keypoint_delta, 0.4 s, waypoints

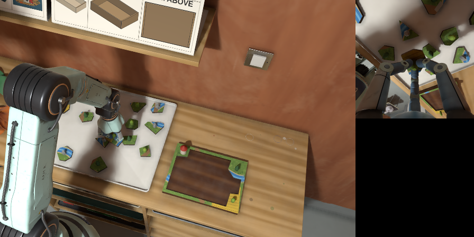R -196 1088 579, -1 100 0, 98 1 21, 9, tips 0 -13 146, 10 6 146, -11 6 146. Base. Camera 1200, 4 85 52, 100 -4 0

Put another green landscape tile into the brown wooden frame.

R617501459503500486499500515t500519489i475485481m524486482 B500500500
